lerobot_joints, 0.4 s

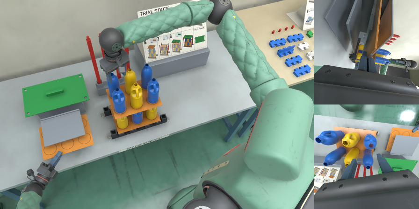R joints 103 26 -89 103 -78 94 -96, 712 38 1158, 0 0 -100, 10 99 0, 59. L joints 79 65 -120 86 29 58 130, 761 411 818, 35 -94 0, 0 0 100, 2. Torso joints 671. Base. Camera 149 414 1997, 34 -40 -85, -71 -70 4
{"right_j1.pos": 102.5, "right_j2.pos": 26.0, "right_j3.pos": -88.6, "right_j4.pos": 103.4, "right_j5.pos": -77.8, "right_j6.pos": 93.7, "right_j7.pos": -96.1, "right_grip.pos": 54, "left_j1.pos": 78.8, "left_j2.pos": 65.2, "left_j3.pos": -120.1, "left_j4.pos": 86.3, "left_j5.pos": 28.9, "left_j6.pos": 58.0, "left_j7.pos": 129.8, "left_grip.pos": 2, "t1.pos": 670.9, "forward.pos": 0.0, "left.pos": 0.0, "turn_left.pos": 0.0}

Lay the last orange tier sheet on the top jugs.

{"right_j1.pos": 105.6, "right_j2.pos": 30.3, "right_j3.pos": -89.7, "right_j4.pos": 97.8, "right_j5.pos": -75.9, "right_j6.pos": 95.9, "right_j7.pos": -73.3, "right_grip.pos": 54, "left_j1.pos": 79.3, "left_j2.pos": 74.2, "left_j3.pos": -120.7, "left_j4.pos": 94.3, "left_j5.pos": 24.7, "left_j6.pos": 58.0, "left_j7.pos": 129.5, "left_grip.pos": 0, "t1.pos": 670.7, "forward.pos": -0.1, "left.pos": 0.1, "turn_left.pos": 0.1}
